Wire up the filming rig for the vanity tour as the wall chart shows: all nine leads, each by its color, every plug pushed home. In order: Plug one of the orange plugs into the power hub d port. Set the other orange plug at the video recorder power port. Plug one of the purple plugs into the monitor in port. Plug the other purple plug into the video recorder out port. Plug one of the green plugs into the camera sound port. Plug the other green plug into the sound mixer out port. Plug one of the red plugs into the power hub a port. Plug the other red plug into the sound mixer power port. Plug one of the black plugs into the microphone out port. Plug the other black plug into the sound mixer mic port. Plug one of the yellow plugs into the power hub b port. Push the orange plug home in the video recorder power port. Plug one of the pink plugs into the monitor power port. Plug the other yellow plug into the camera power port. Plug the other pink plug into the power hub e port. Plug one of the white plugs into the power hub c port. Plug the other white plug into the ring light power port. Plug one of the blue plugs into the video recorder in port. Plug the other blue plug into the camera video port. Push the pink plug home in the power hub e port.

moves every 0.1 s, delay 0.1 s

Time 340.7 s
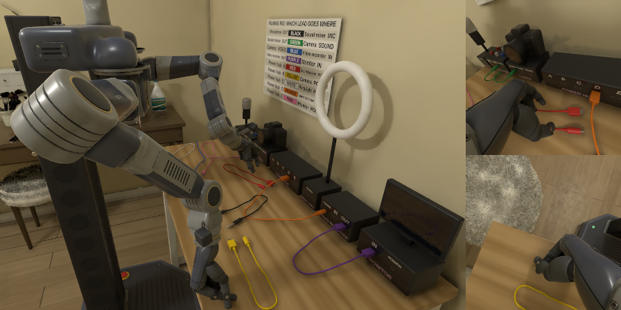C525 R498636362569570484428565474000t530555618i519539620m506545563r490543556l478542551e446528343 L523626496535592481456498410025t515482624i516429625m507456574r490460566l479461559e476540544

L517502493498518497500t500493499i500505499m500500499r500500499l500500499
L517503494499517497500t499498500i499497500m500500501r500500501l500500501
L515503495499515497500
L513502496498513498500
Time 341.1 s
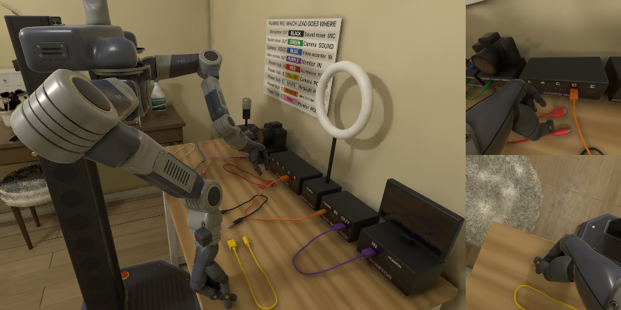C525 R498636362569570484428565474000t530555618i519539620m506545563r490543556l478542551e446528343 L531628492532590470434498425019t515477624i515430625m506456574r490460566l479461560e475539547

L510503498499510498500t500501500
L508505498499506498500
L507508498
Ri505476483 L506510499500501500500
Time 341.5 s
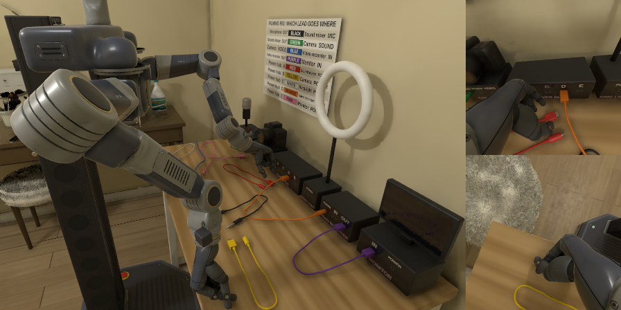C525 R498636362569570484428565474000t530555618i519539620m506545563r490543556l478542551e446528343 L535630490530589466427499432020t515478624i515429625m506456575r490460566l479461560e475540548

hold
hold
Ri506475482
hold
hold
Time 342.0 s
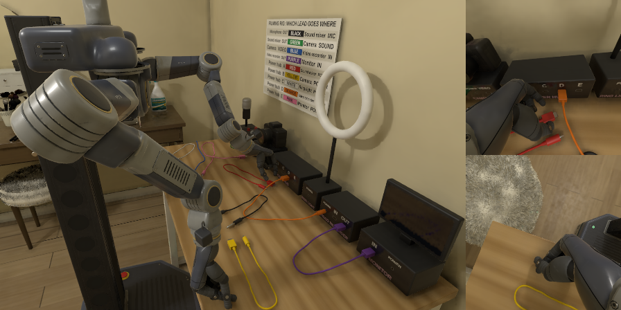C525 R498636362569570484428565474000t530555618i519540621m506545563r490543556l478542551e446528343 L536632490530589466427499432021t515478624i515429625m506456575r490460566l479461560e475541547

L499502501
L499506501
L499511500500499500500
L498513500
L498510501
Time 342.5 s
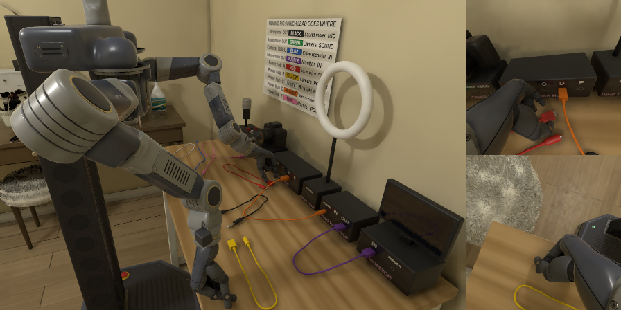C525 R498636362569570484428565474000t530555618i519540621m506545563r490543556l478542551e446528343 L536636490530589466427499431021t515478624i515429625m506456575r490460566l479461560e475544546

L499507501
hold
hold
hold
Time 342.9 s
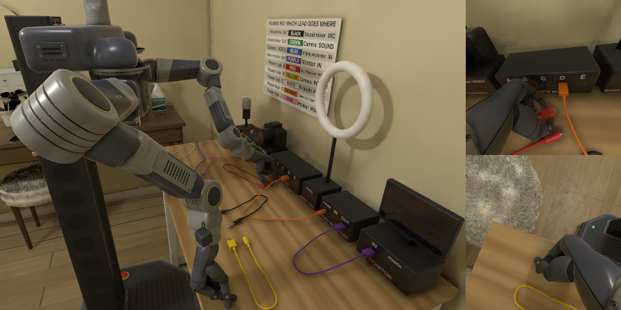C525 R498636362569570484428565474000t530555618i519540621m506545563r490543556l478542551e446528343 L536639490530589466427499431021t515478624i515429625m506456575r490460566l479461560e475546545

Lt500495500i500504500
Ri506475482
Lt500495500
Lt500496500i500504500
Lt500496500i500504500
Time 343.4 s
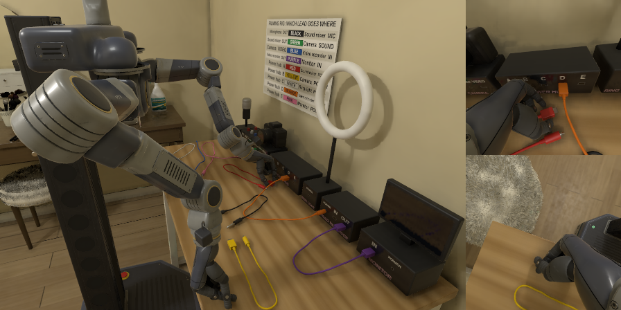C525 R498636362569570484428565474000t530555618i519540621m506545563r490543556l478542551e446528343 L536638490530589466427499431014t515473624i515432625m506456575r490460566l479461560e475546545

Lt500496500i500504500
Lt500496500i500504500
Lt500496500i500504500
Lt500498500i500504500
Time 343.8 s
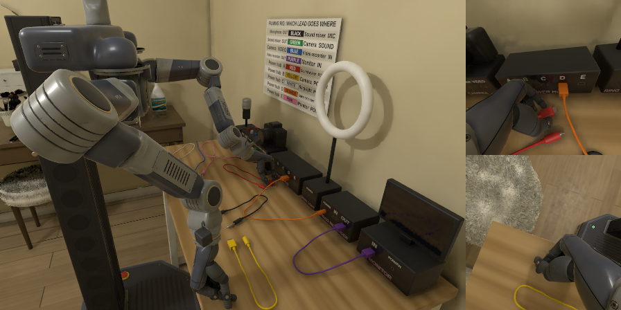C525 R498636362569570484428565474000t530555618i519540621m506545563r490543556l478542551e446528343 L536638490530589466427499431007t515469625i515437625m506456575r490460566l479461560e475546545

Lt501494498i501506498m500500499r500500499l500500499
Lt502483494i503517494m500500497r500500497l500500497
Lt503472488i505526488l501500497
Lt503471487i505527487m500500497r500500497
Lt503471487i505528487m500500497r500500497l501499497
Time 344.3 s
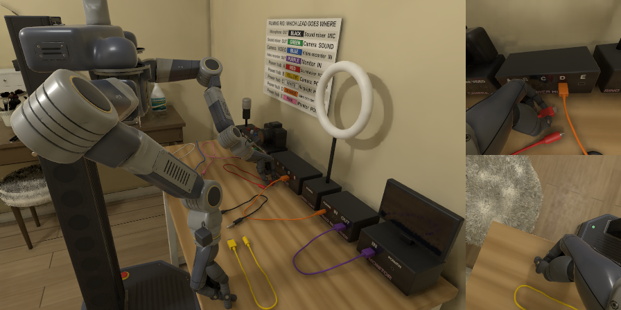C525 R498636362569570484428565474000t530555618i519540621m506545563r490543556l478542551e446528343 L536638490530589466427499431004t515466624i516439625m506456572r490460564l479461557e475546545

Lm500500497
Lt503472488m500500497r500500497
Lt504472488m500500497r500500497l500500498
hold
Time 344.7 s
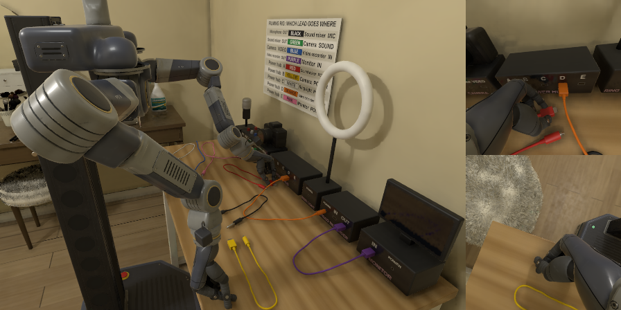C525 R498636362569570484428565474000t530555618i519540621m506545563r490543556l478542551e446528343 L536638490530589466427499431004t515466624i517439625m507456568r490460560l479460555e475546545

Lm500500497r500499497l500500498
L499497501
L498493501m500500497l500499498
L497489501
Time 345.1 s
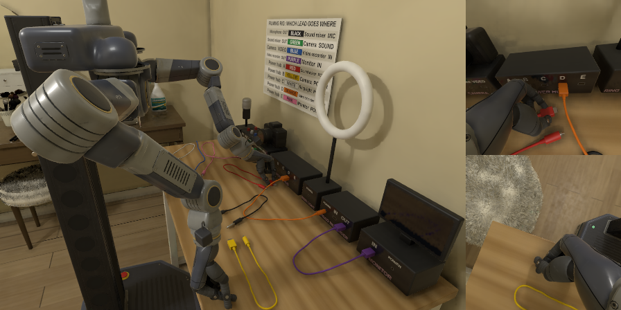C525 R498636362569570484428565474000t530555618i519540621m506545563r490543556l478542551e446528343 L536638491530589466427499431004t515466624i517439625m507456565r490459557l479460552e475545546

L496488501t505472488m500499498r499499499
L496490502500498500500
L496493504500496500500
L495496504500494500500r500498499l500499500
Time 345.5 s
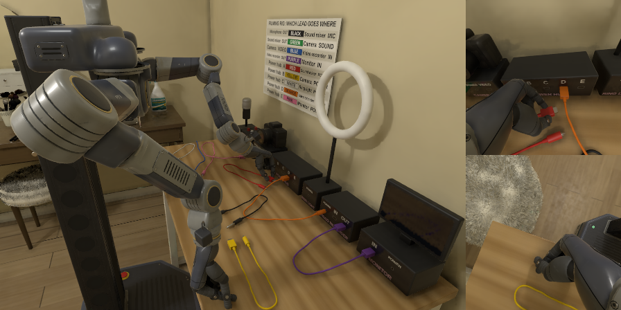C525 R498636362569570484428565474000t530555618i519540621m506545563r490543556l478542551e446528343 L535633491531589467429499430004t515466624i517439625m507455563r490458556l478459551e475542547

L494496504500493500500
L494496504500491500500
L494496505500489500500
L493497505500487500500
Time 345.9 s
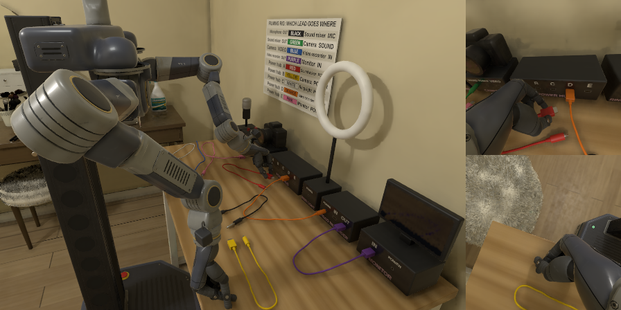C525 R498636362569570484428565474000t530555618i519540621m506545563r490543556l478542551e446528343 L533632493535589471438499422004t515466624i517439625m507455563r490457556l478458551e476543546

L492497505500486500500
L493497506500485500500
L493497508500484500500
L492498508500483500500
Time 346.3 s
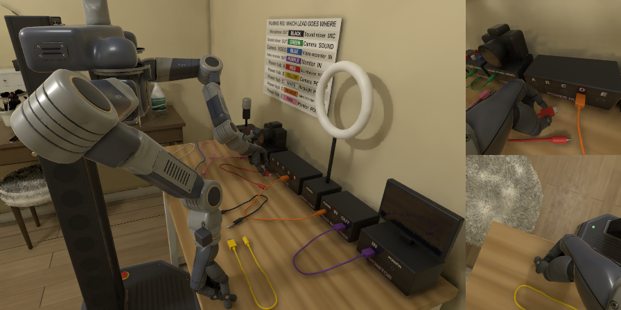C525 R498636362569570484428565474000t530555618i519540621m506545563r490543556l478542551e446528343 L531631496540589479457498410004t515466624i517439625m507455563r490457556l478458551e477545543

L492498509500482500500
L494498509500482500500
L495499509500483500500
L496500509500483500500t505472488
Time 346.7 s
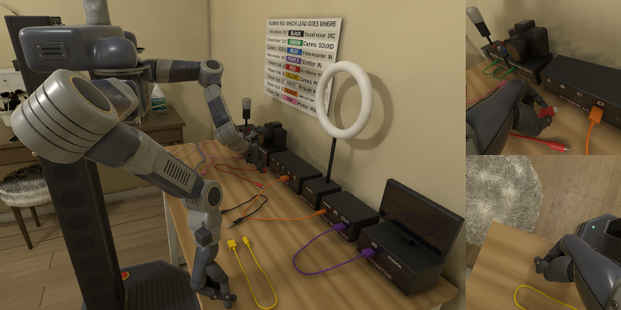C525 R498636362569570484428565474000t530555618i519540621m506545563r490543556l478542551e446528343 L528630500544589491483498402004t515466624i517439625m507455563r490457556l478458551e477548540

L498500508501483500500
L499500507501483500500
L499499508500484500500
L500499508500486500500
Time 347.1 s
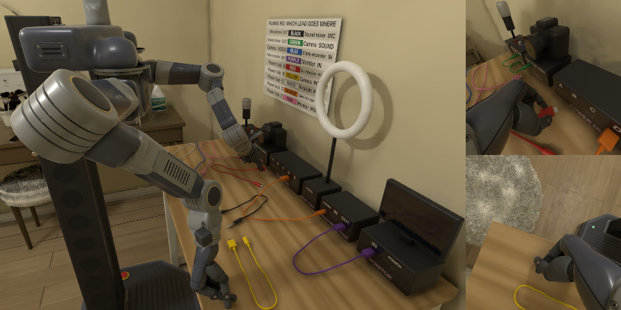C525 R498636362569570484428565474000t530555618i519540621m506545563r490543556l478542551e446528343 L528630504545589503509499400004t516466624i517439625m507455563r490457556l478458551e478551536

L501499507500487500500
L501500505500489500500
L500500505500490500500
L500500505500491500500
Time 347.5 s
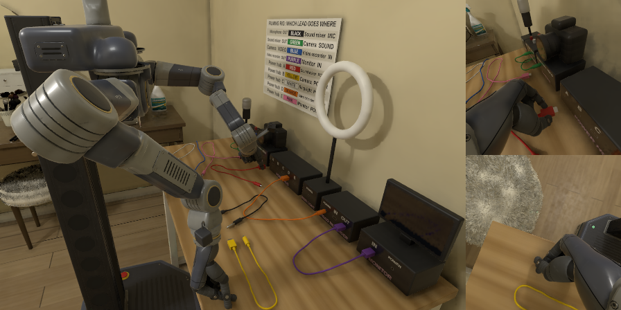C525 R498636362569570484428565474000t530555618i519539621m506545563r490543556l478542551e446528343 L529630507543589511527499404004t516466624i517439625m507455563r490457556l478458551e478553533

L500500504500493500500
L501500503500494499500
L501500503500495499500
L500500503500496500500
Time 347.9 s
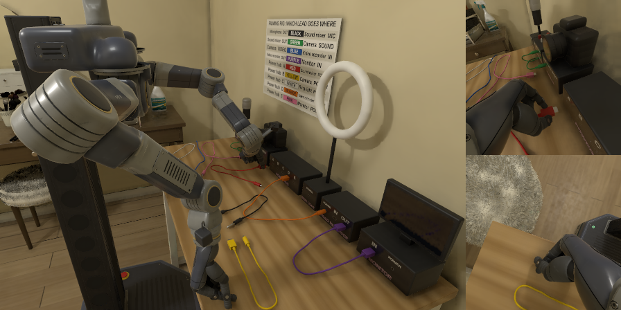C525 R498636362569570484428565474000t530555618i519539621m506545563r490543556l478542551e446528343 L529631509542589516538499407004t516466624i517439625m507455563r490457556l478458551e478554531

L500500502500497500500t505472487
L500500502500498500500
L499499501
hold
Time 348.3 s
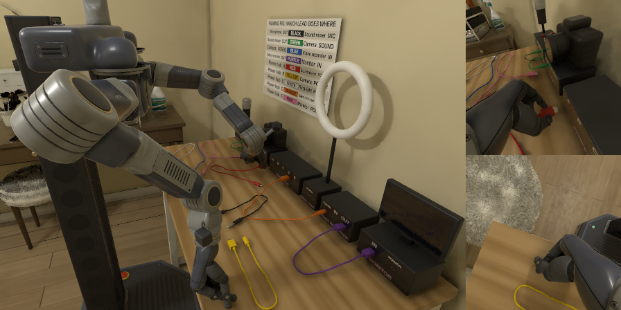C525 R498636362569570484428565474000t530555618i519539621m506545563r490543556l478542551e446528343 L530631510541589518542499409004t517466624i517439625m507455563r490457556l478458551e478554530

hold
hold
hold
L502499502501503500500
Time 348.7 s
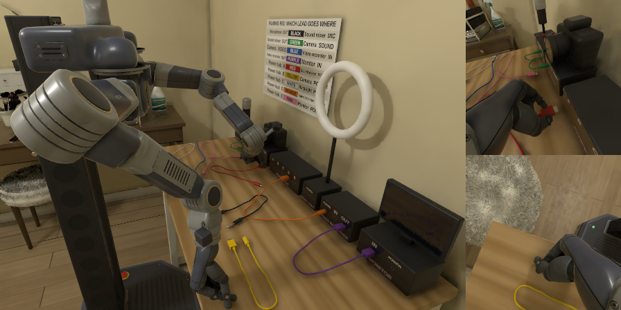C525 R498636362569570484428565474000t530555618i519539621m506545563r490543556l478542551e446528343 L530631510541589518542499409004t517466624i517439625m507455563r490457556l478458551e478554530

L506498503501506501500
L507498503501504501500
L507499504
L506499503
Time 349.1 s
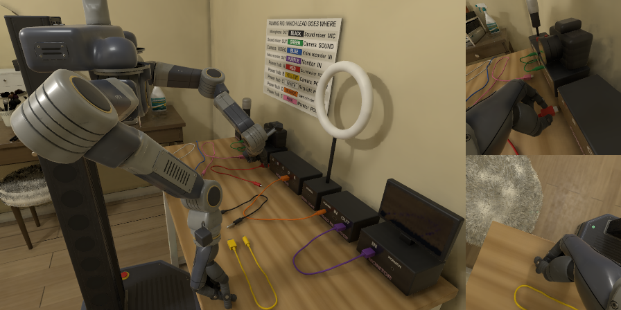C525 R498636362569570484428565474000t530555618i519539621m506545563r490543556l478542551e446528343 L533630511541589517537501407004t517466624i517439625m507455563r490457556l478458551e479553530

L504499503
hold
hold
hold
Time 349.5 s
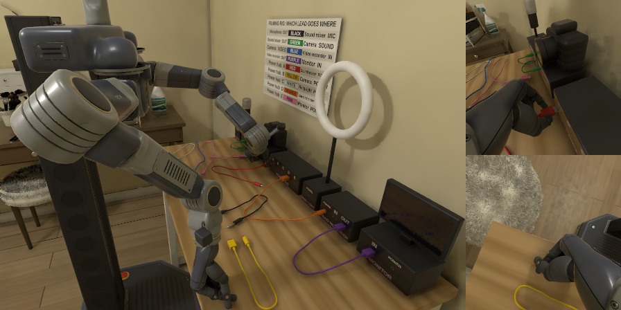C525 R498636362569570484428565474000t530555618i519539621m506545563r490543556l478542551e446528343 L534630512541589517537501407004t517466624i517439625m507455563r490457556l478458551e479553529

hold
L500500500
L500501500
L500501501
hold
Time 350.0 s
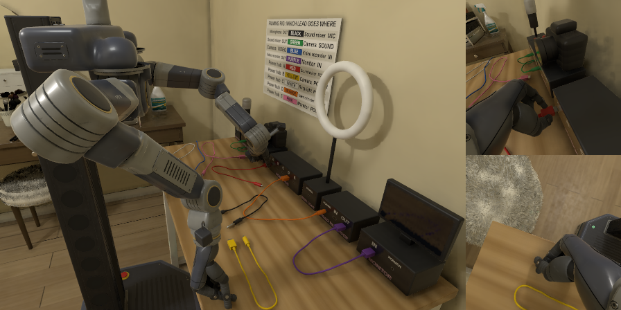C525 R498636362569570484428565474000t530555618i519539621m506545563r490543556l478542551e446528343 L535631512541589517537501407004t517466624i517439625m507455563r490457556l478458551e479554529

L501499502
L502499502
hold
L501500501
